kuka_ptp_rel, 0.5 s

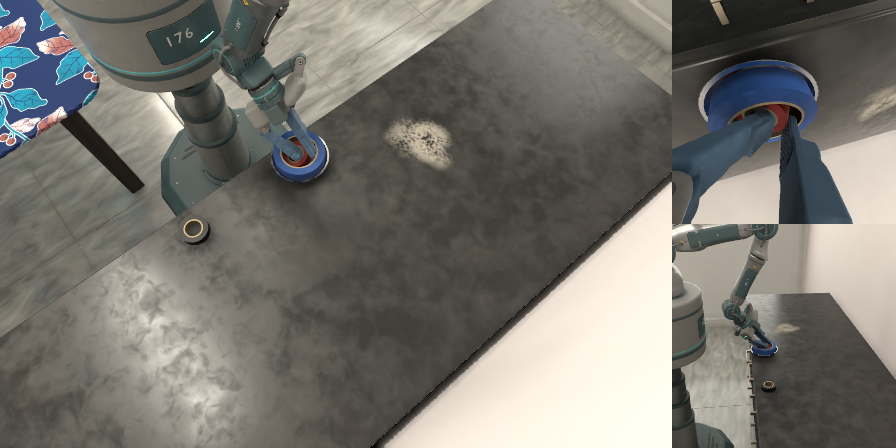R joints -10 73 135 0 -69 39, 446 71 47, 64 11 -76, 34 85 40, 12. Torso joints 330. Camera 873 -189 904, -28 22 -93, 63 78 -1

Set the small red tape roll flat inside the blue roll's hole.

PTP_REL {A1 -0.02, A2 0.45, A3 -0.12, A4 0.01, A5 -0.81, A6 -0.03}
GRIP(27.4)
